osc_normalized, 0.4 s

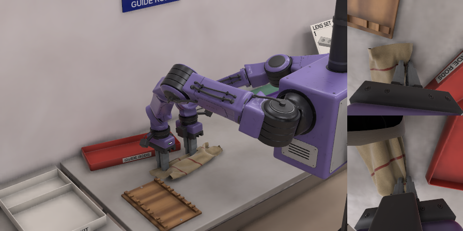R 564 41 814, -9 0 -100, 100 -3 -9, 11. L 571 177 813, -5 0 -100, 100 -3 -5, 11. Base. Camera -566 1211 1815, 64 -61 -46, -70 -71 -2

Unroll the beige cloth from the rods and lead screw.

[-0.019, -0.001, 0.002, 0.000, -0.004, 0.002, 0.91, -0.025, -0.001, 0.002, -0.007, -0.001, 0.001, 0.92, 0.000, 0.000, 0.000]
